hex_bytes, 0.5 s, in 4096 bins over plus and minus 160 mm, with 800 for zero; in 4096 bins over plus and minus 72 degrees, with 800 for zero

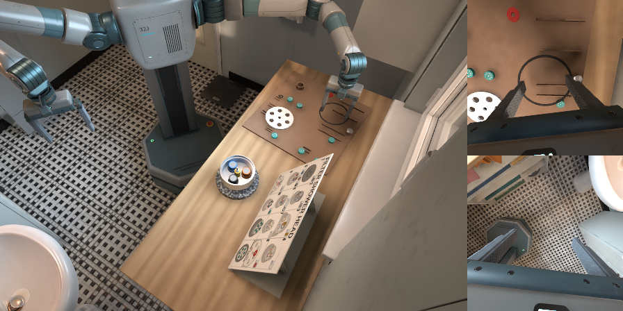R -565 837 643, 0 100 0, -94 0 -35, 128. L 419 1007 876, 0 100 0, 89 0 -46, 92. Base. Camera 1088, -1 84 55, 100 1 0

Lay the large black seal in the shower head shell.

8008048028008008000002E9550750800800800421800800800
